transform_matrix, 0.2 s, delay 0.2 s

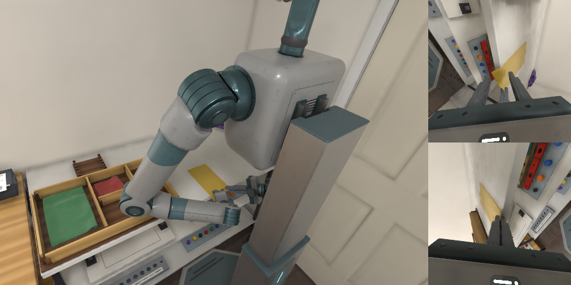R 255 -109 1, 79 42 -45, -49 1 -87, 2. L 232 -14 11, 72 -40 -56, 61 -1 79, 51. Base. Camera -319 550 855, 62 -56 -56, -60 -79 12
right matrix: 0.359 -0.493 0.793 0.255 -0.909 0.007 0.416 -0.109 -0.211 -0.870 -0.446 0.001; gripper: 0.002
left matrix: 0.320 0.611 0.724 0.232 0.917 -0.007 -0.400 -0.014 -0.239 0.792 -0.562 0.011; gripper: 0.051
base: 0.000 0.000 0.000

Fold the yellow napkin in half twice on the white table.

right matrix: 0.359 -0.496 0.791 0.255 -0.909 0.006 0.416 -0.109 -0.212 -0.868 -0.449 0.000; gripper: 0.000
left matrix: 0.374 0.508 0.776 0.238 0.903 -0.011 -0.429 -0.026 -0.209 0.861 -0.463 -0.009
